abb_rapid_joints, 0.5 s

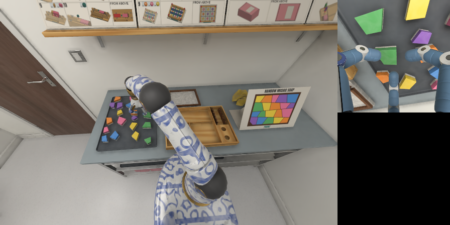R joints -42 46 -13 77 10 59 -14, 520 313 107, -1 -1 -100, 74 67 -1, 42, tips 0 -31 134, 25 14 134, -25 14 134. Torso joints 588. Base. Camera 15 147 745, 61 -4 -79, -6 -100 0
MoveAbsJ [-42.0,46.0,-12.6,76.7,10.4,59.0,-14.2], vmax, fine, tool0;
g_MoveTo 42.5;
Set_thumb [0.0,-30.6,134.4];
Set_index [24.7,14.2,134.5];
Set_middle [-24.7,14.2,134.5];
Set_torso [588.3];
Set_base [0.0,0.0,0.0];

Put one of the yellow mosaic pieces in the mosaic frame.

MoveAbsJ [-39.3,63.3,-19.9,53.2,19.4,66.2,22.8], vmax, fine, tool0;
g_MoveTo 52.7;
Set_thumb [0.0,-34.1,135.3];
Set_index [30.0,17.2,135.5];
Set_middle [-30.0,17.2,135.5];
